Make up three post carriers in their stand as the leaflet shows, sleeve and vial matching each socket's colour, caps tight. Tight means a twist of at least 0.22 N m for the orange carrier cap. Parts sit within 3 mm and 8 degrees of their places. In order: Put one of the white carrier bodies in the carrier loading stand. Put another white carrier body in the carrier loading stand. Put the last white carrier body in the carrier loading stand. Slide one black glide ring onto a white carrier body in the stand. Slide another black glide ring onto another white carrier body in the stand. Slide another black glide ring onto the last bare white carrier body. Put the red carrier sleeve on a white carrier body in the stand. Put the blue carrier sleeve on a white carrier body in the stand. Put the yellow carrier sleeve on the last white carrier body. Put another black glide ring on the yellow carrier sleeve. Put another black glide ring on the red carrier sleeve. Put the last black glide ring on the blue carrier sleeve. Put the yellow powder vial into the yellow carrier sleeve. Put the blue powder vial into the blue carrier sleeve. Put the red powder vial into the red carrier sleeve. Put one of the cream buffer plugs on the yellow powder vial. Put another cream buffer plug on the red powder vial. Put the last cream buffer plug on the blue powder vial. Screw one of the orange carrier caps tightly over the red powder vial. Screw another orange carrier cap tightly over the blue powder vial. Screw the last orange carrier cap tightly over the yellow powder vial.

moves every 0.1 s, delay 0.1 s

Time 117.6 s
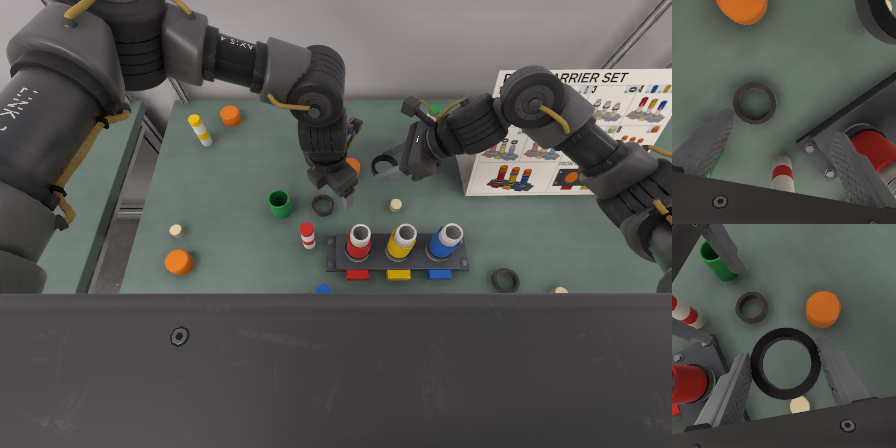C566 R528638346441579517527499596056e622594303 L498654344505600504566500425085e441558338

R514487445499491501500e527490481 L489536506497495504500
R514490445499491501500e525492479 L495528503498496503500
R513497450499492500500 L499515501
R511506456499493500500 L499506500
R507513471499495500500 L500500500500500500500
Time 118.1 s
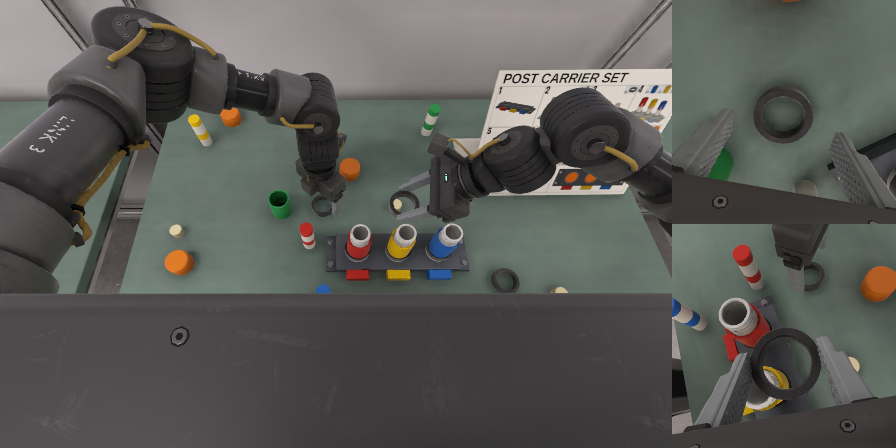C566 R535634321439579509513499599056e633591293 L493668347500600500571500430085e443566336

R503517484499496500500
R501513494
hold
hold
hold
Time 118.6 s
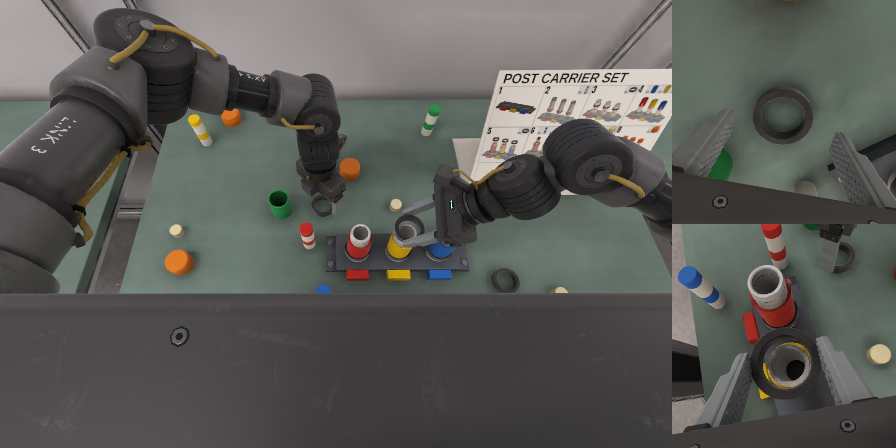C566 R536639314439579505509500600056e634593289 L493668347500600500571500430085e443566336

R500502499 L499504500
R500505500 L499510501
R500507500 L499515500
R499508500 L500517500
R499512500 L500515500
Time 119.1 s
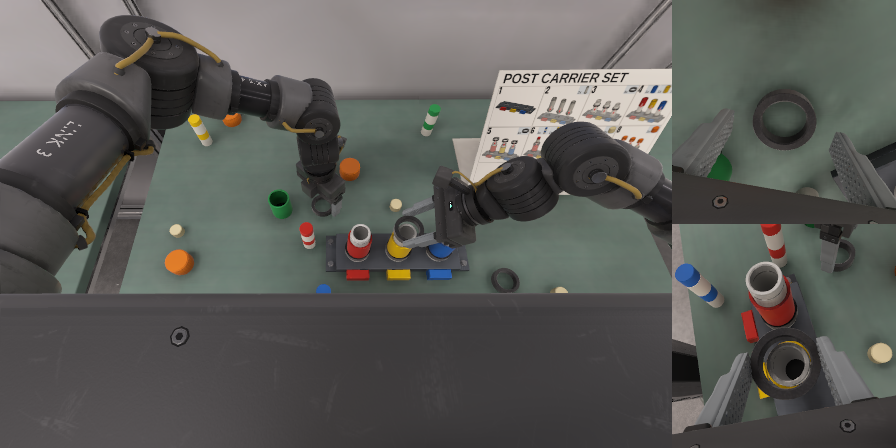C566 R537641314439579505509500600056e634595288 L493672347500600500571500430085e444569335

R499515500 L500512500501500500460
R500516499 L500507499501500500460
R500513499501500500516 L500503500500500500460
R500508500 L500500500500500500460
R500504500500500500500 L500500500500500500460
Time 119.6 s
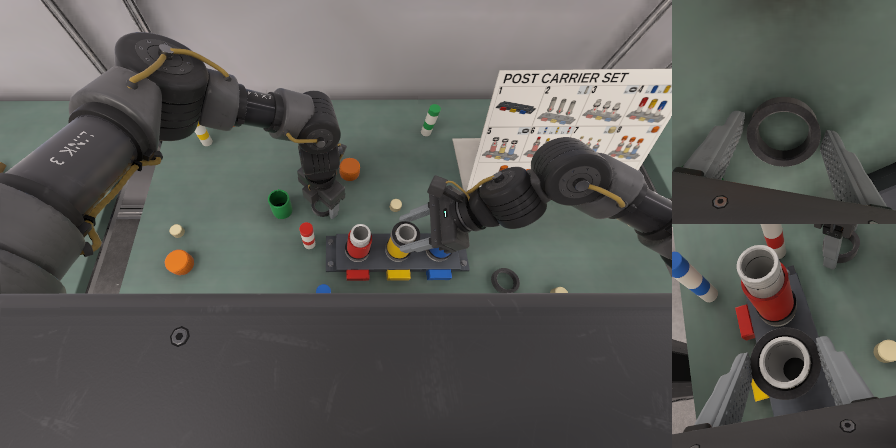C566 R536648314439579506509500600056e634598285 L493677347500600500571500430058e445572335

L499500500500500500490
L499500500500500500490
L499500500500500500490
L500500500
hold
hold
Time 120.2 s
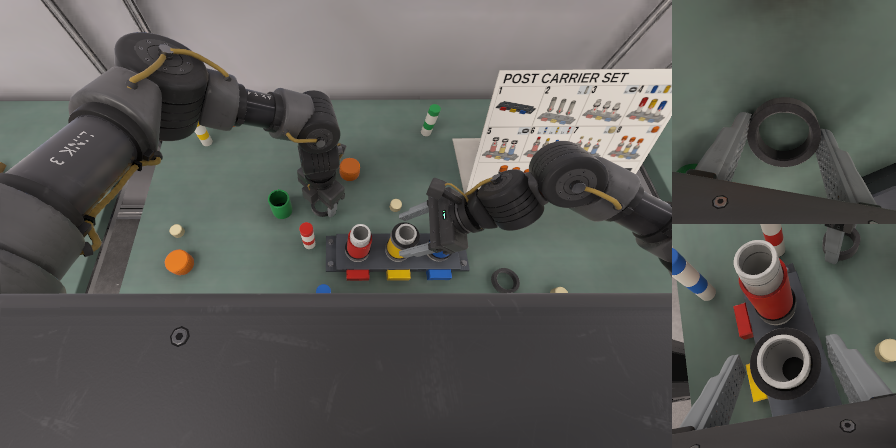C566 R536648314439579505509500600072e634598285 L493677347500600500571500429058e445572335

hold
R500488500 L500488500
R501475499 L500475499
R508467498500500498500 L501459498e494468508
R518469495500500497513 L503452494
R534479490500500495500 L507446490
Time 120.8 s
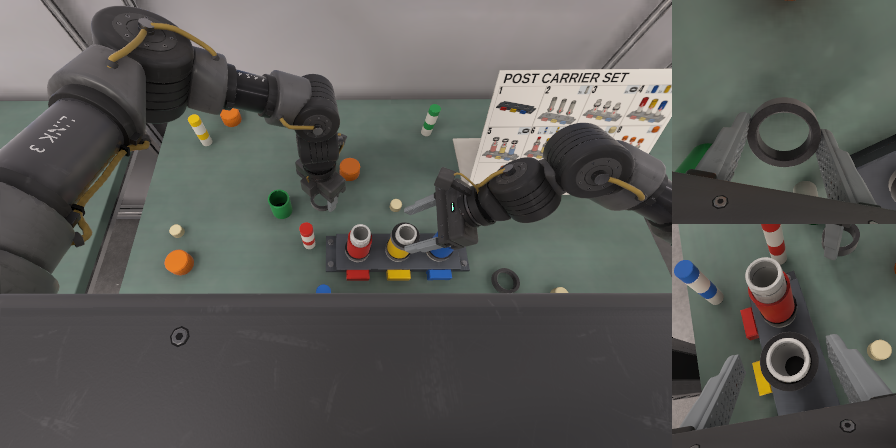C566 R540637313440580506509500600072e637591288 L494663346500600500571500430058e443561337

R549492486499500494500 L510446484
R557504483499500494500 L516452475
R558511483499500494500 L522460467
R557514483499500494500 L527472459e527477498
R557516484499499493500 L529483455e535479496
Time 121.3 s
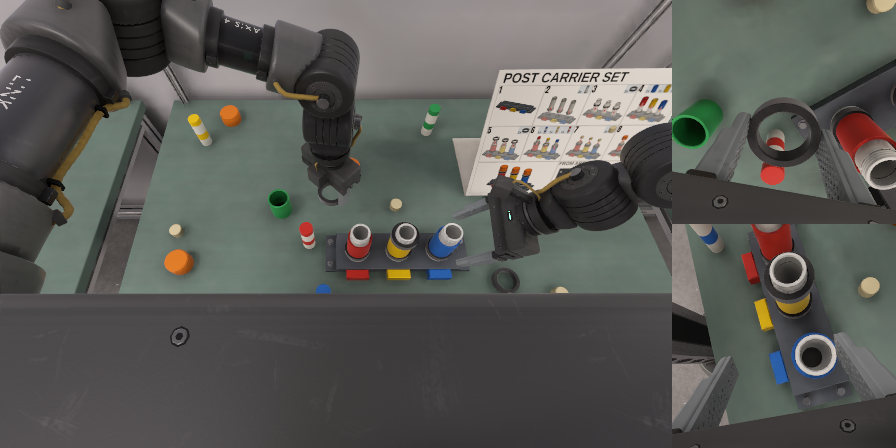C566 R566638306449586505509500600085e652576270 L502641333500600501571500430058e447546338

R555519485500499493500 L528492455
R554523485500500493500 L526497459
R551530486499500493500 L520501469
R546534487499500493500 L514505479
R536540490500500494500 L507505489
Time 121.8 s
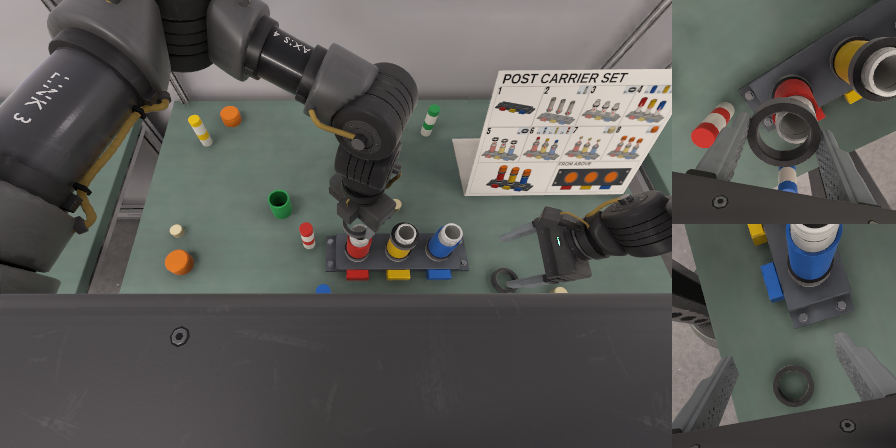C565 R592652299459591503508500600085e658564256 L513640315500600500571500429058e462546335

R526541493500500494500
R515536496500500495500 L499500500500500499500
R506527498500500496500
R502515499
hold
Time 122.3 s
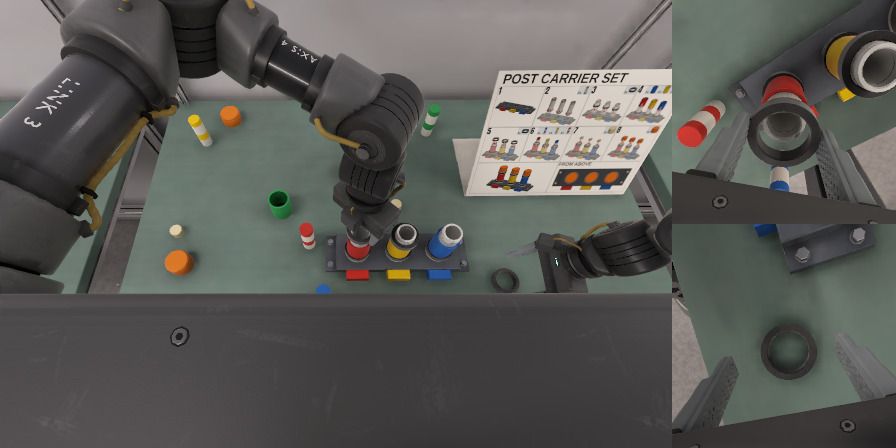C566 R599667296466594503508500600085e658569255 L514641314500600500571500430058e463547335

hold
hold
R499505501 L500503500
R499510502 L500506500
R499515502499501500500 L500508500
R500516501 L500508501
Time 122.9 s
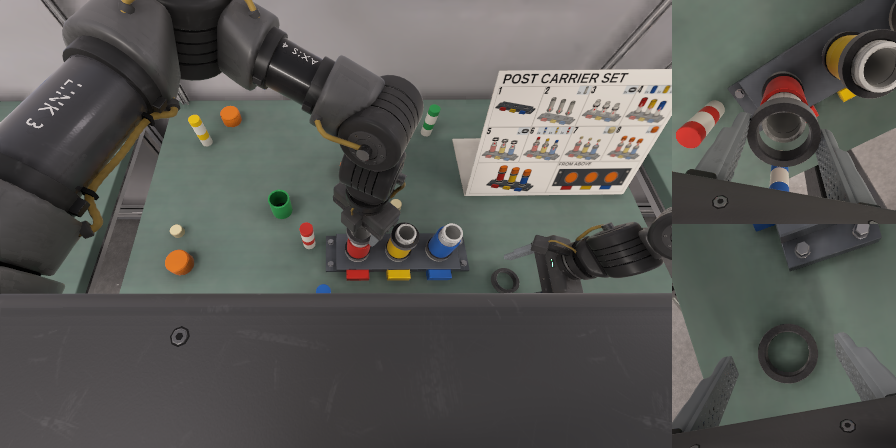C566 R599670297466594503508500600085e657572255 L514642314500600500571500429058e463548335

R500514500 L500512500
R499511499500499500460 L500515499
R499507500500500500460 L500516499
R500503500500500500460 L500513500500500500515
R500501500501500500460 L500508500
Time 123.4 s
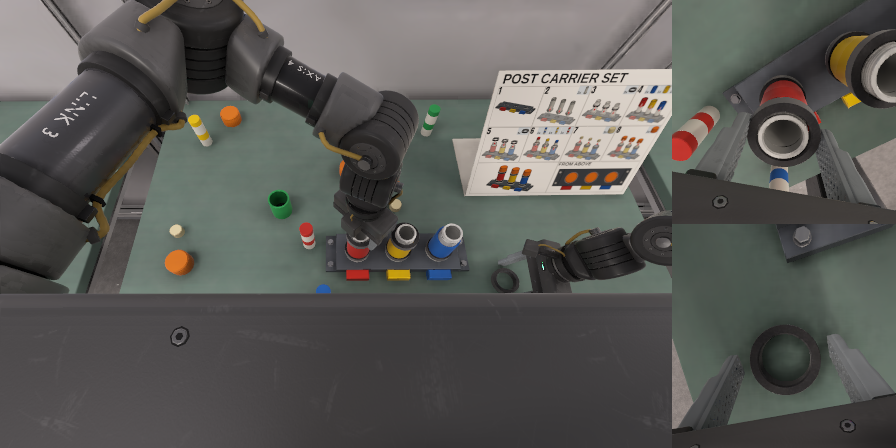C566 R599676297466594502509501600060e655576256 L514649314500600500571500430058e464553334

R500500500501500500490 L500503500
R500500500500500500490
R500500500500500500490
hold
hold
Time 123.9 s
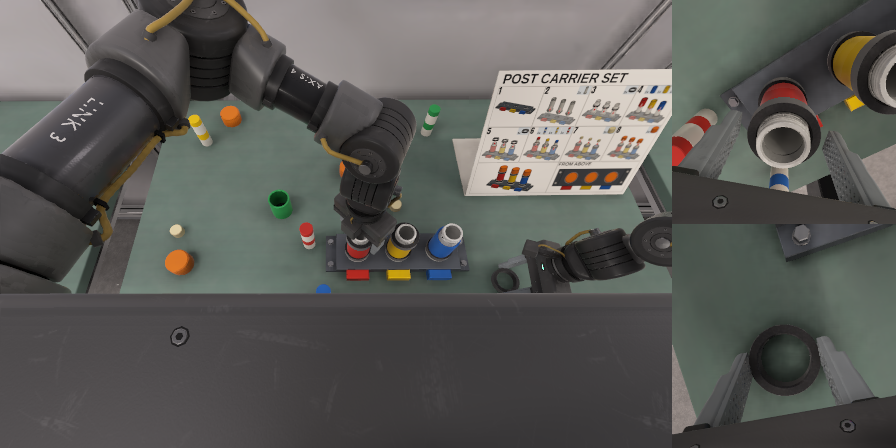C566 R599676297466594503509500600057e656575256 L514650314500600500571500430073e464554334

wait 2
R499488500 L500488500
R498474501 L498476501
R493459503 L490473508501500499500
R486452505 L479479516502500499500
R477449509 L466488526502500498500
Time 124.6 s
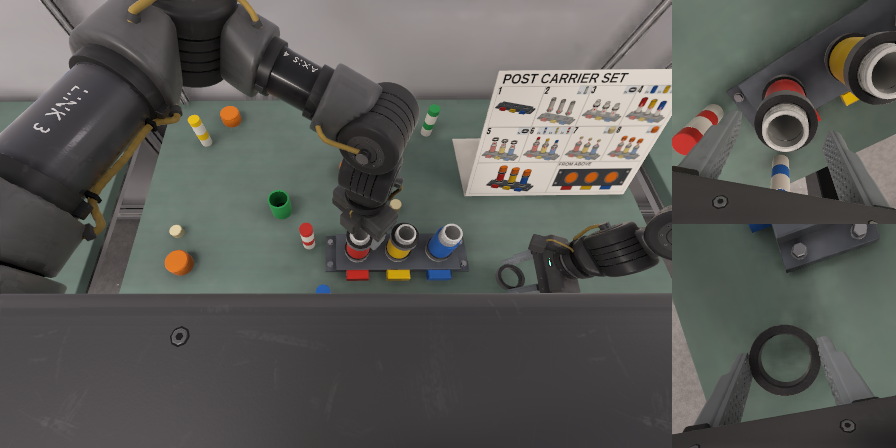C565 R597665298466594503509500600057e657568256 L512642316501600501571500430073e458547336

R470452513 L458494533502500498484
R463457517 L453498538503500497500
R458462520499500500500e485518543 L453499539503500497500e443492504
R454467521e479516556 L453499538503500497500e442492500
R452472522e474507564 L453498538503500497500
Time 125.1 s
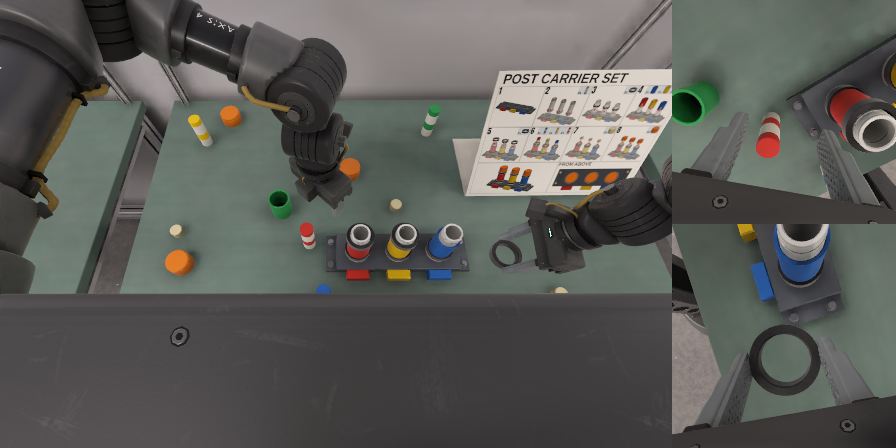C566 R581643305466594503509500600057e653572272 L492639333505600505571500429057e431543338

R453480521e472500562 L453498537503500497500
R457489519e472495555 L453498538503500497500
R469503513e478496538 L454499537503500497500
R482513507500500500500e487498521 L454498537504500497500
R494512502 L455498537504500497500
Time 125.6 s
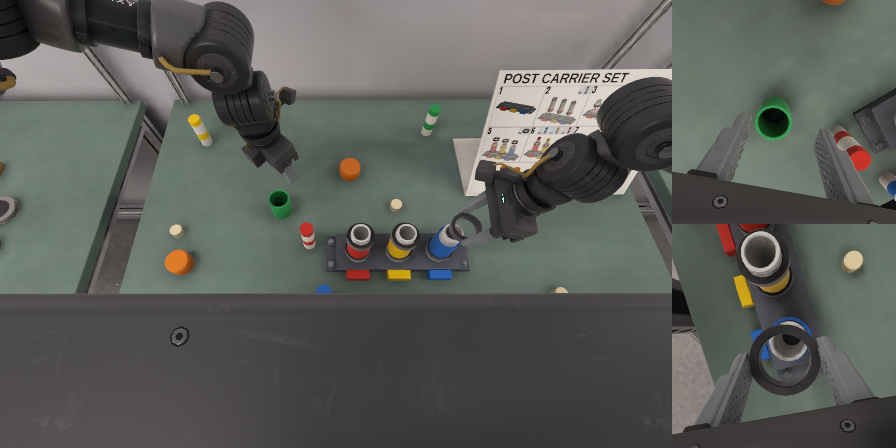C566 R562637314466594502509501600057e642571294 L469638352511599510571499429057e406541333

L455497537504500497500
L454498537503500498500
L453498537503500497500
L453498538503500497500
L453499537503500497500
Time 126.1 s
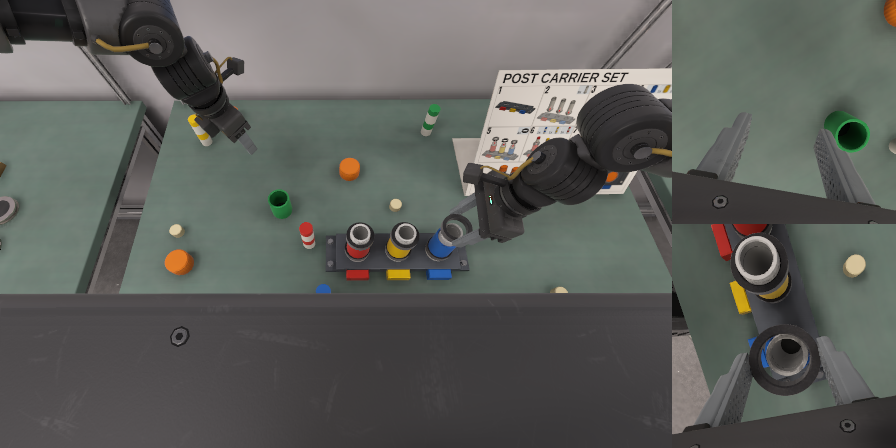C566 R561640315466594503509500600057e642572295 L445637371516598515571500429057e390542326

L454498538504500497500
L454498538504499497500
L454500538504499497500
L454503537503500497500
L458510533503500498500
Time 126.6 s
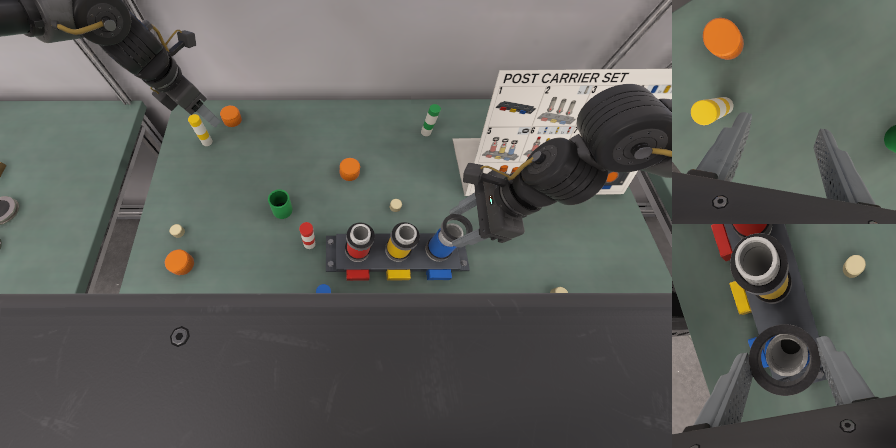C566 R561639315466594503509500600057e642572295 L422637390521596521571500429057e385545324

L465516528503500498500
L477521519
L488521511502500499500
L497514504
hold
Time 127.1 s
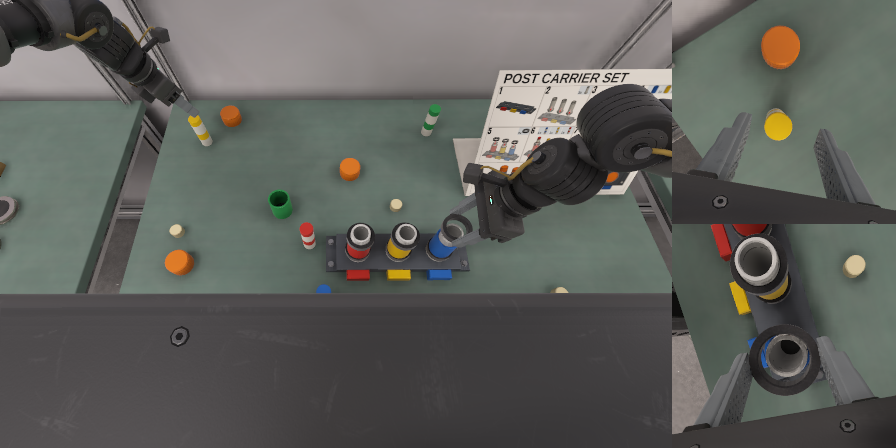C566 R561640314466594503509500600057e642572295 L410645400524594524570500429057e390553326

hold
hold
hold
R500503500 L500505500
R501505500e500499500 L500510500
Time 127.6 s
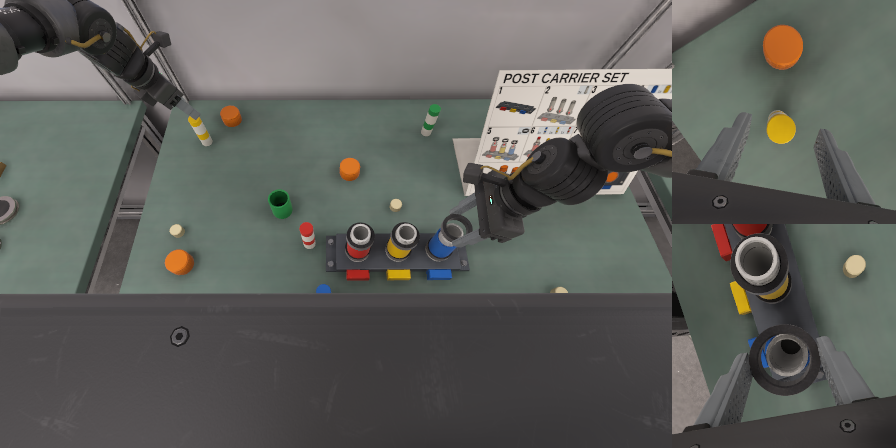C566 R561640314466594503509500600057e642572295 L410646401524594524571500429057e390554326

R501507500e500498500 L500515500
R501508501e500498500 L500516500
R500512500e499503499 L501516500
R500515499 L500512500500500500460
R500515500 L500507500500500500460
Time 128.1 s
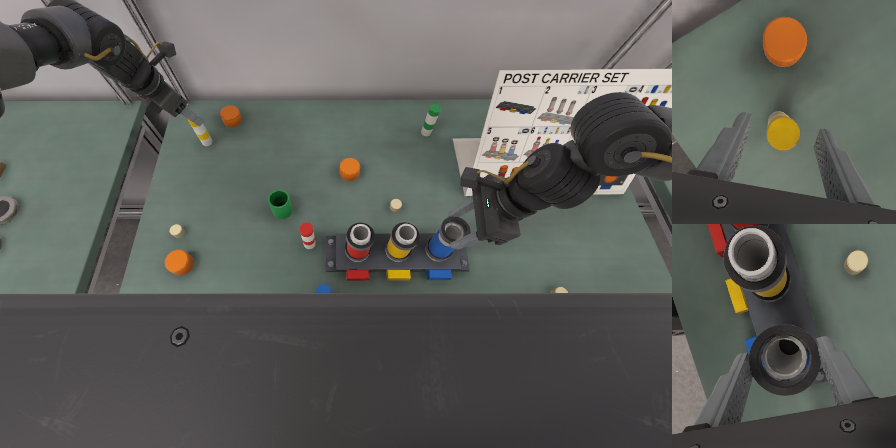C566 R561644314466594502509501600057e642572294 L410653401524594524571500429057e393559327

R500513500500500500515 L500502500501500500460
R500508499
R500504499 L500500499500500500460
R500501500
hold
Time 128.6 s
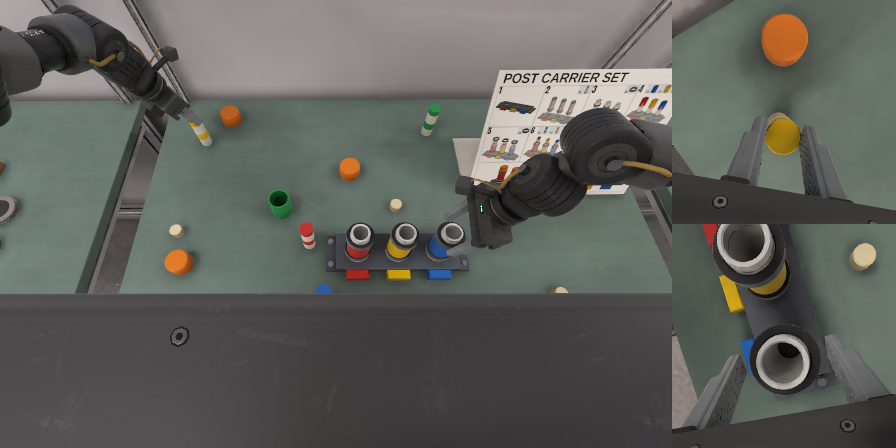C566 R561649315466594502509501600072e641575294 L410654401524594524571500429029e392559327

hold
hold
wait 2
R500489499 L502488499
R501477499500500499484 L506476497
R506467500500500496500e500475511 L519466492e485471495
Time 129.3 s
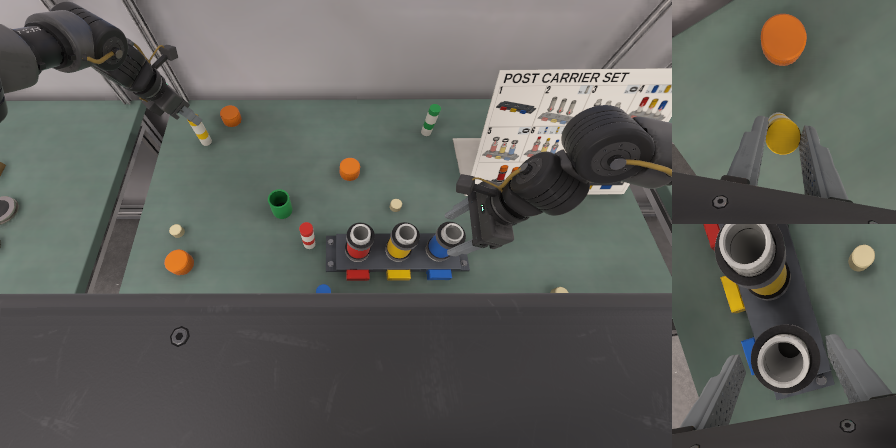C566 R561645314466594502509501600072e642572294 L411650400524594525571501429029e390556326

R513466499500500493500e499465515 L532467484e487471495
R526474497500500490500e504460508 L544471479e489473495
R540487495499500489500e508464497 L550478477
R546500495499500489500e511472489 L554483476
R545506496499500489500e510480489 L555485476
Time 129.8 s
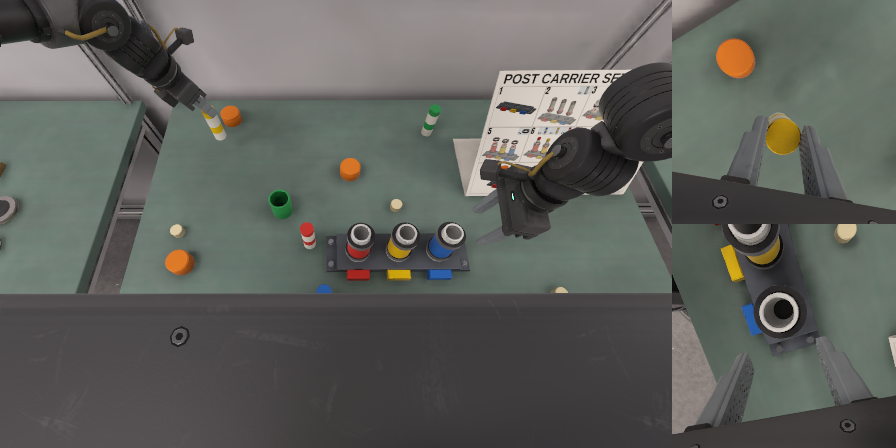C566 R575635313481598502509500600056e645556296 L431638391524594525571501429029e387545325

R538508497499500491500e507484491 L555486476500500499500
R527506498499500493500e503487496 L552488475
R514502499 L553487476
R505501499500500498500 L553487475
R501500499 L551487477
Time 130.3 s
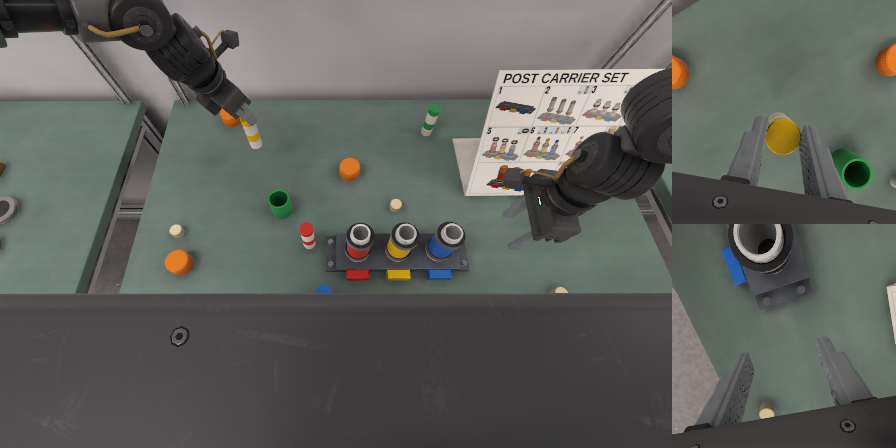C566 R587637312491600501509500600056e648551292 L458631378524594525571500429029e395541329

L546489479
L536491483
L526494488
L513497493
L505499497
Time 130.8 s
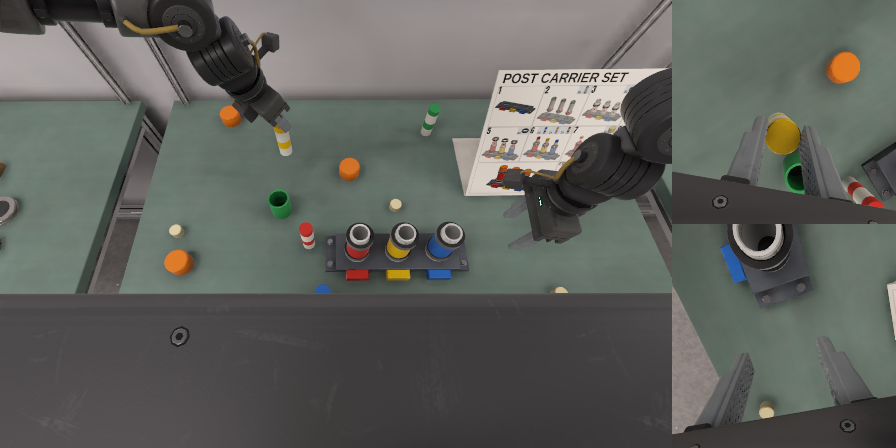C566 R587637312491600501509500600056e647551293 L474627371524594525571500429029e404539333

R499500500
hold
hold
B496500500
B483500500
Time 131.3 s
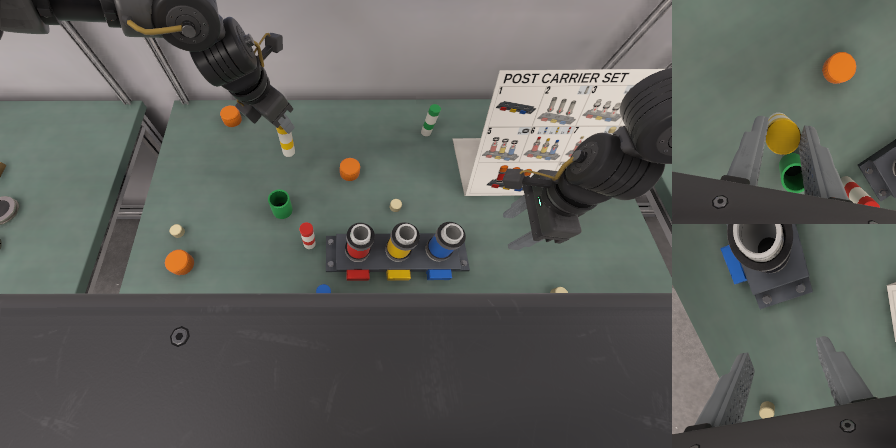C566 R587638312491600501509500600056e647551292 L474627370524594524571500429029e404539332

B467500500
B455500500
B451500500
B455500501
B466500501
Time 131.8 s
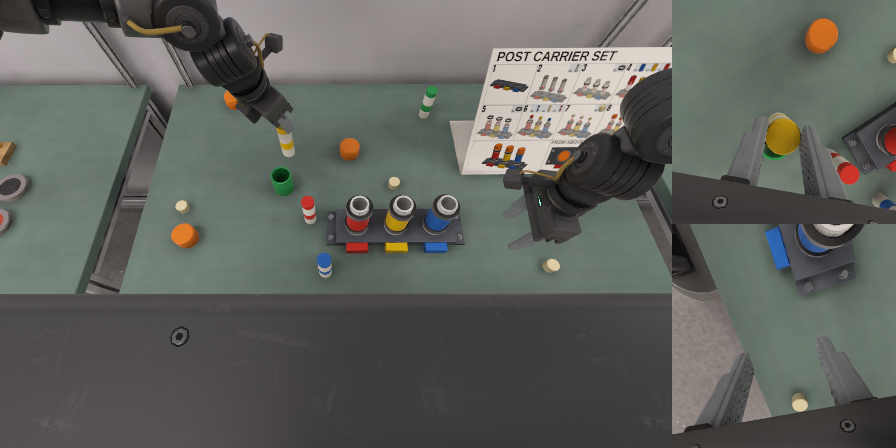C565 R587637313492600502509499600056e647551295 L474626371524594525571501429029e404539335

B484500500
hold
hold
L500502503499500500500
hold
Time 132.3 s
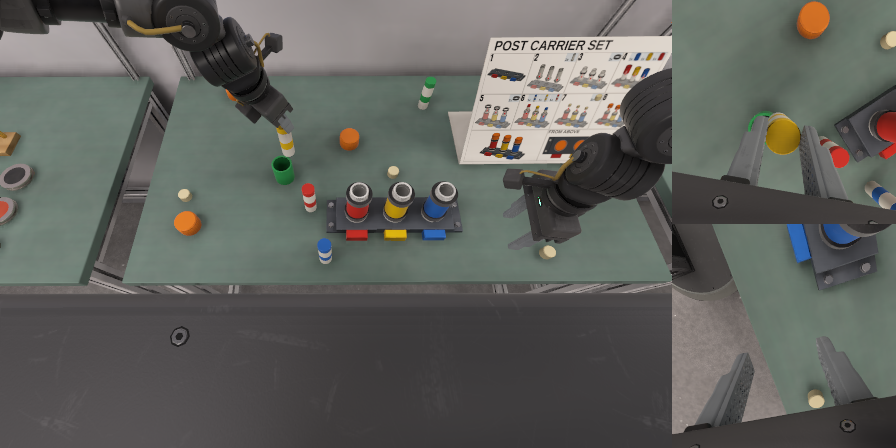C566 R587638311491600500509500600056e647551290 L474628370524594524571500429029e404539330

hold
hold
hold
hold
hold
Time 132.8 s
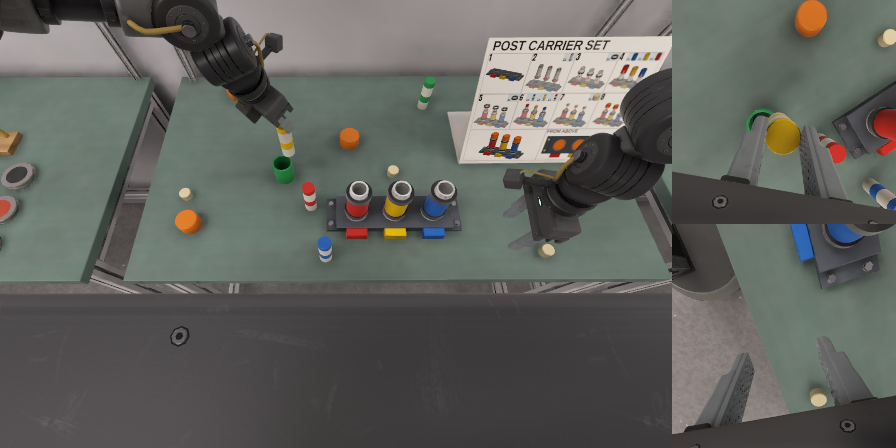C566 R587637312492600501509500600056e647551292 L474627370524594524571500429029e404539332

hold
L510495492
L522492488
L535489484
L543488482
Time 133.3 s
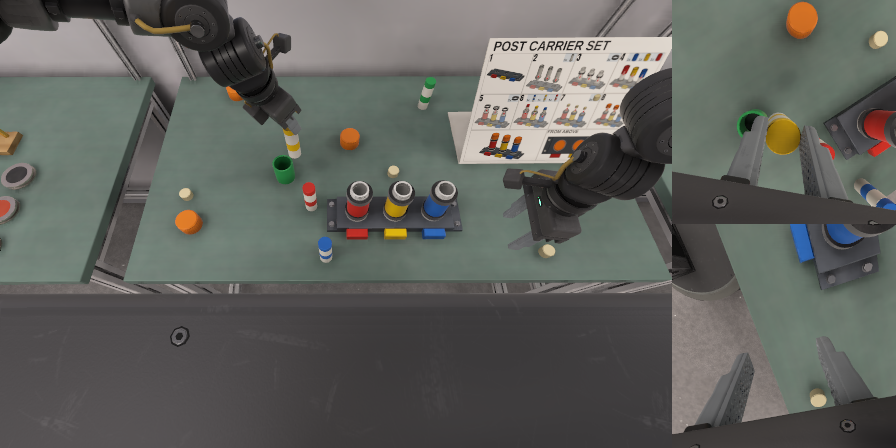C565 R587637312492600501509500600056e647551293 L482625367524594524571500429029e410538335

L549486479
L551485476
L551483475
L550484475e549487503
L551484476e551485500
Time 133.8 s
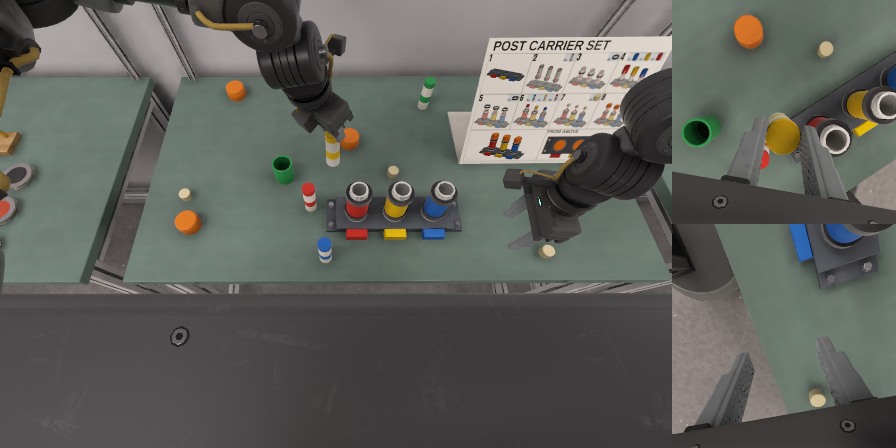C566 R587637312492600501509500600056e647551293 L506618356524594524571500429029e432533338

L550486477
L551487476
L550489476
L547496477
L541504480
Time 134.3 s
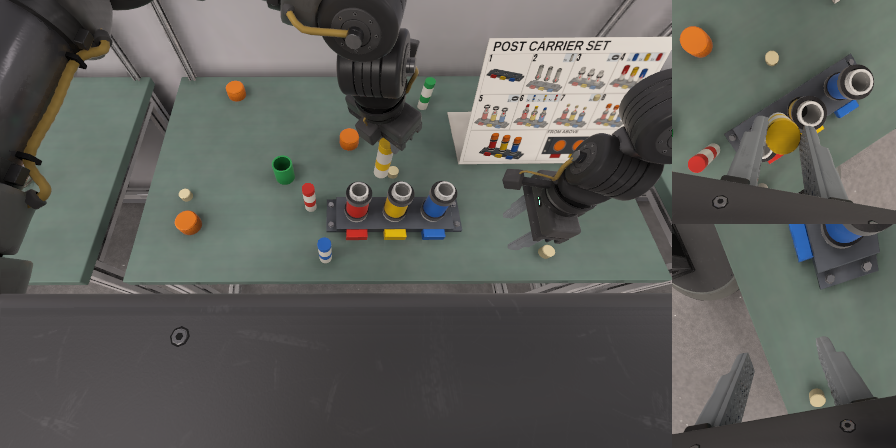C566 R587638312492600501509500600056e647551293 L531612344524594524571500429029e457529335

L528513487
L515517493
L504513498
hold
hold
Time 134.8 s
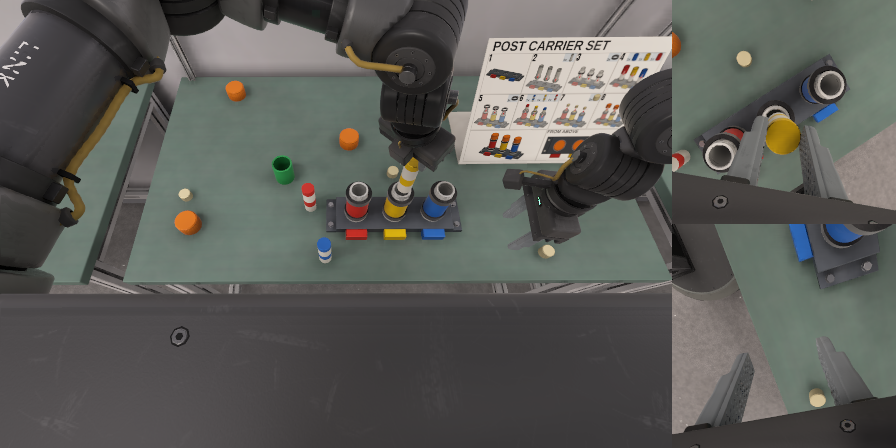C566 R587638312491600501509500600056e647551293 L539618340524594524571500429029e465533333

hold
hold
hold
L500503502
L500506503
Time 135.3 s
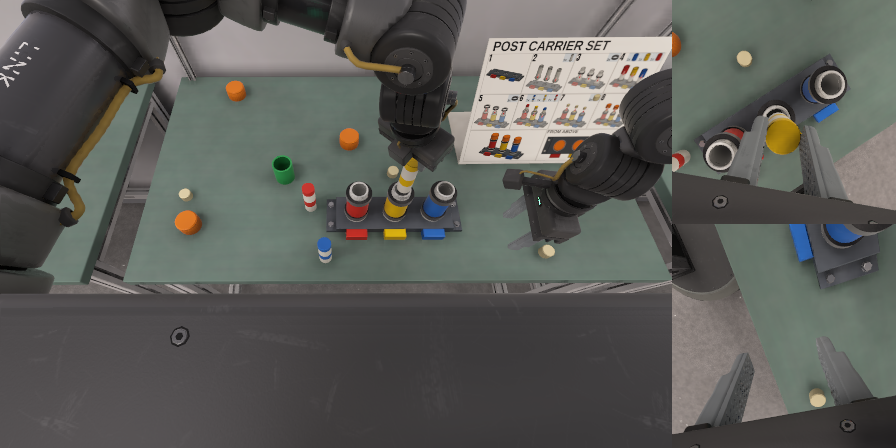C566 R587638312491600501509500600056e647551293 L539618340524594524571500429029e465534333

L500508502
L500508501
L500513500
L500519500
L500528500
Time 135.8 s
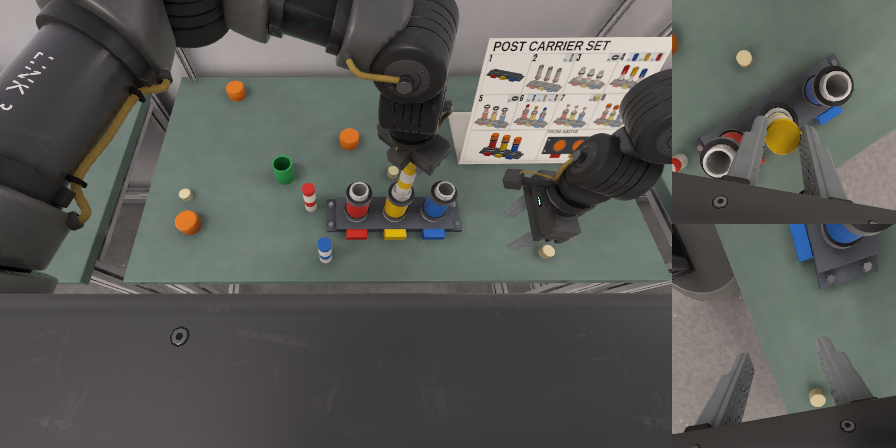C566 R587638312491600501509500600056e647551293 L539625341524594524571500429029e466538334

L500534500
L500536499
L499532499
L500524499
L500517499500500500514
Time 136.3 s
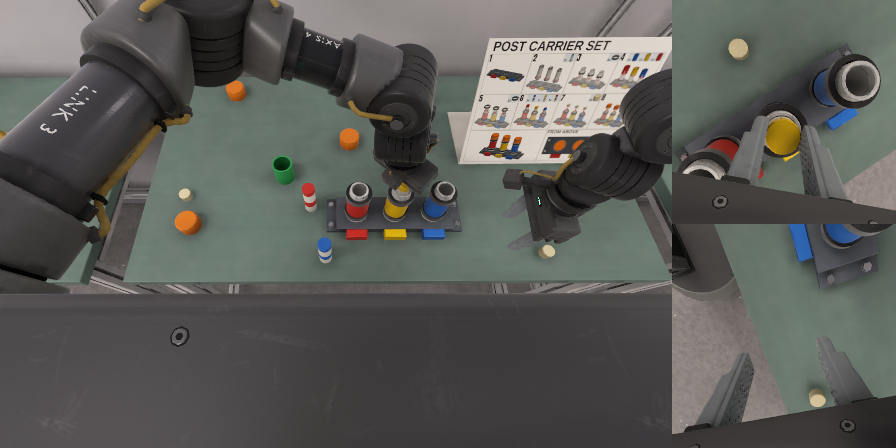C566 R587638312491600501509500600056e647551293 L539641341524594524571500429029e467550333

L500509500
L499504500
hold
hold
L500500500
hold
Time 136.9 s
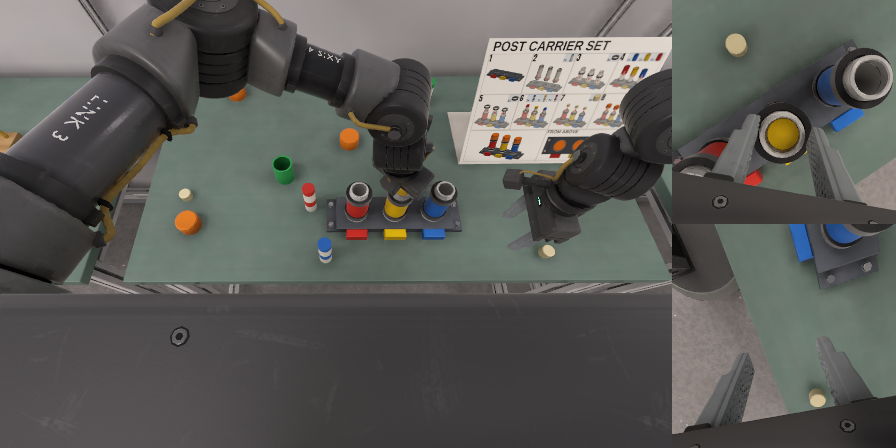C566 R587638312491600501509500600056e647551293 L539643341524594524571500429043e467552333

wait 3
L497489500e499487501
R498500500 L493479500500500501500e495480504
R487501500e489495516 L479475500499500501500
R474501499500500499500e479494531 L465480500498500501513
R458502500e463494547 L451490502498500502500
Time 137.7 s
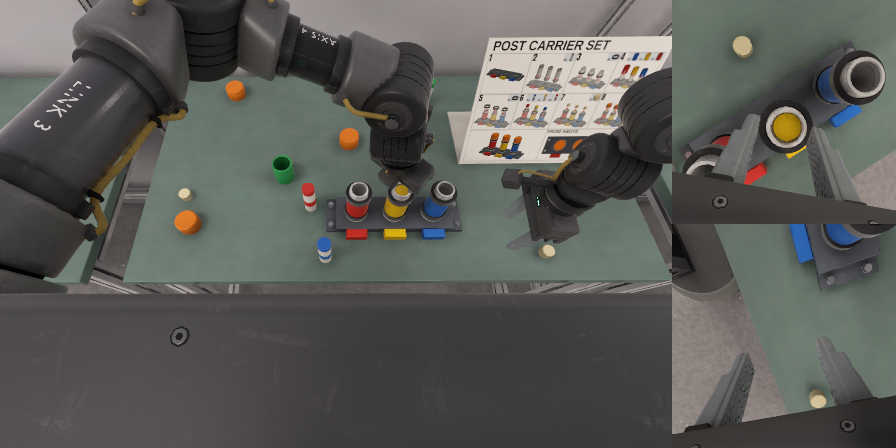C565 R583638312491600501509500600056e642550299 L533635341523594524571500429043e460544336

R447502500500500498500e450495557 L444499503498500502500
R441504500e438498559 L442506502498500502500
R440504499500500498500e430500557 L442508502498500502500
R440504498e424493551 L444508501498500502500
R440504498500500499500e420492542 L444509501498500502500
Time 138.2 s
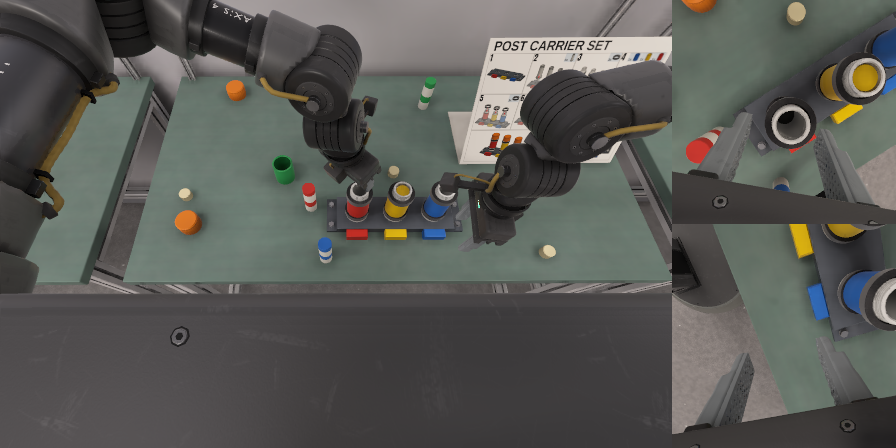C566 R558640312494600501509500600056e612548326 L507636342521596521571500429056e436543338

R440503499500500499500 L443509500498500502500
R440503499500500498500 L443509501497500502500
R440504499 L444509501497500502500
R440504498500500499500 L444510501498500503500
R440504498500500499500 L444509501498500502500e451500486
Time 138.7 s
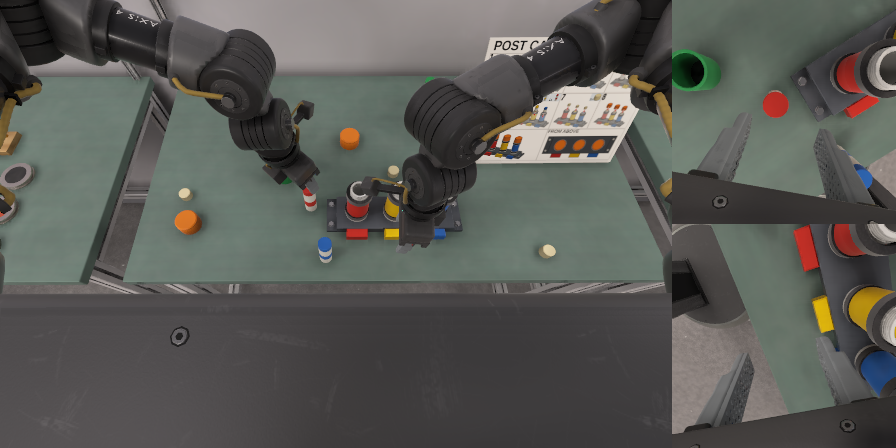C566 R528641311497600501509499600056e575548337 L479640343517597517571500429056e410545335

R441504499500500499500 L445508501498500502500
R444505499500500499500e438494496 L444508501498500502500
R450505499500500499500e443489493 L444509501498500502500
R462507500e458495493 L448508501498500502500
R474509499500500500500 L454507501
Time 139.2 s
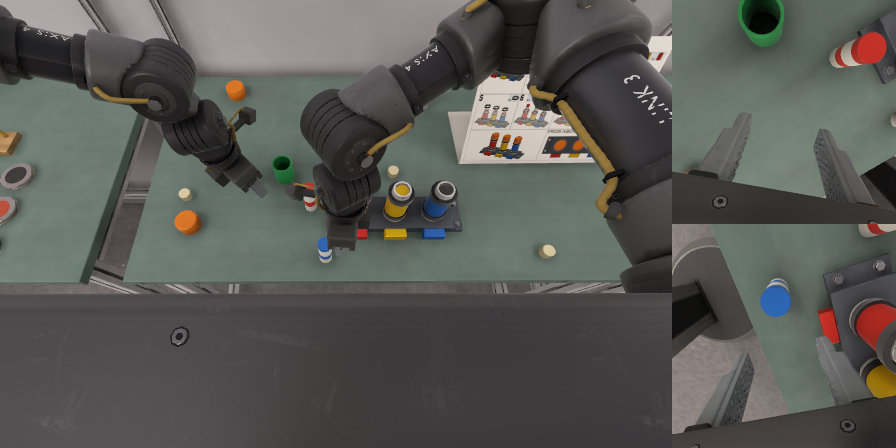C566 R501644311500600500509500600056e547547336 L451645344514598514571500429056e388546325

R488507500 L465506501499500502500
R497502500 L476504501
L487502500
hold
hold
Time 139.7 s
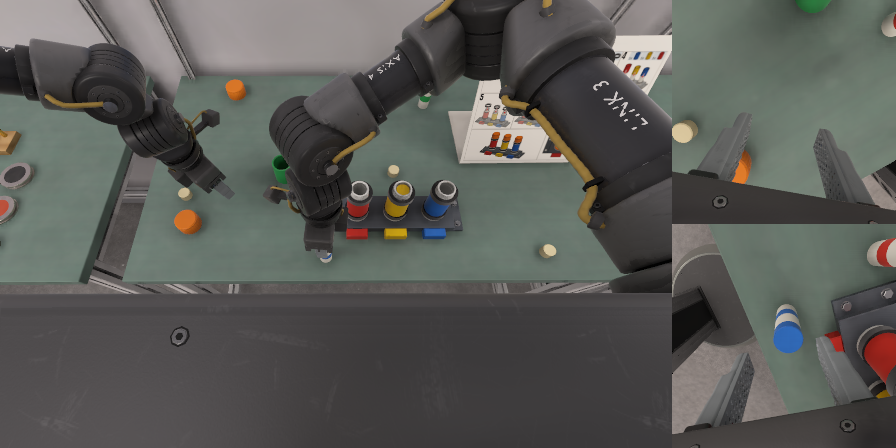C566 R495646311500600500509500600056e543548335 L437646344513598513571500429056e379546319

hold
R500505503
R500510505
R500515504
R500517501
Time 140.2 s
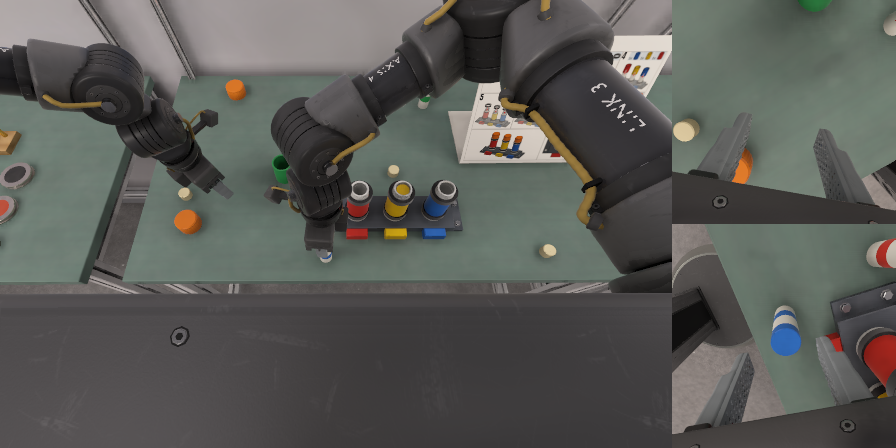C566 R495648312500600500509500600056e543551335 L437646344512598513571500429056e379546319

R500515500
R500512499500500500460
R500507500500500500460
R500504500500500500460
R500501500500500500460
